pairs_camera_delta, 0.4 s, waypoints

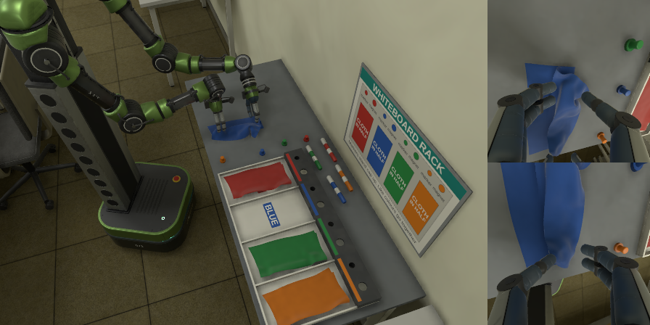R -108 -164 1629, 14 80 59, 27 54 -80, 37, tips 0 -28 145, 12 26 147, -12 27 147. L 50 -209 1653, 14 80 59, 27 54 -79, 38, tips 0 28 145, 12 -27 146, -12 -27 146. Base. Camera 1227, -6 -62 -78

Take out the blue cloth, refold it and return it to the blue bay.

R: position x=-5 y=-29 z=-25 rotation rx=+11.1 ry=-2.9 rz=+1.6 thumb thumb_x=+0 thumb_y=+0 thumb_z=+0 index index_x=+0 index_y=+0 index_z=+0 middle middle_x=+0 middle_y=+1 middle_z=+0 | L: position x=-3 y=-28 z=-26 rotation rx=+10.5 ry=-3.1 rz=+1.6 grip=+1 index index_x=+0 index_y=+0 index_z=+0 middle middle_x=+0 middle_y=+0 middle_z=+0
